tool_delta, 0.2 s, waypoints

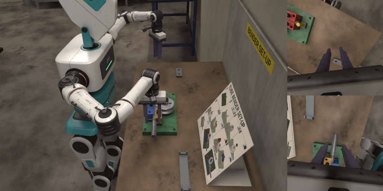R -5 887 964, 0 100 0, -100 0 7, 50. L 45 830 1514, 0 100 0, -49 0 87, 30. Base. Camera 1038, -3 60 80, 100 6 0

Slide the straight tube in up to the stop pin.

R517505468499500500500 L500500500 B500500500
